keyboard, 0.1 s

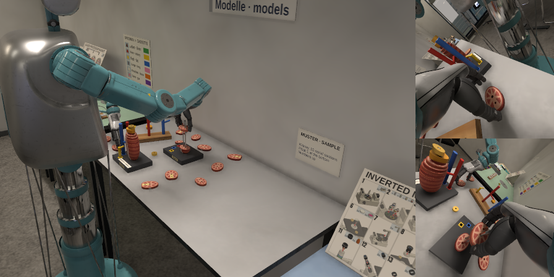R -103 594 1465, 1 100 1, -64 -1 77, 60, tips 15 7 125, 21 82 126, 4 81 125. L -438 715 1551, 1 100 -1, -46 1 89, 82, tips 15 2 125, 21 -95 126, 4 -95 125. Base. Camera 750, 0 41 91, 100 0 0

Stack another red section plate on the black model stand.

R> f8 x15
